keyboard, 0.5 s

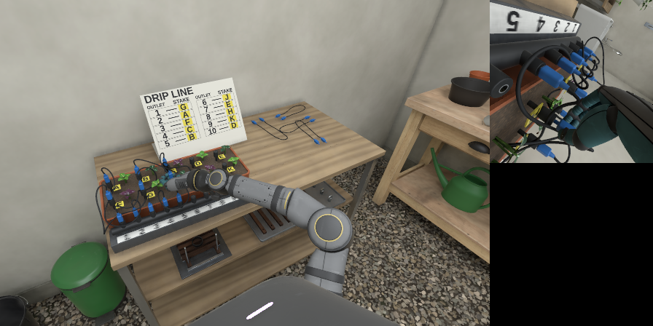R -239 566 630, -46 30 83, -87 4 -49, 7, tips 12 30 104, 16 49 105, 3 49 105. Base. Camera 1544, 0 63 78, 100 0 0

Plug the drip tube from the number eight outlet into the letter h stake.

> d1 f4 s1 x7
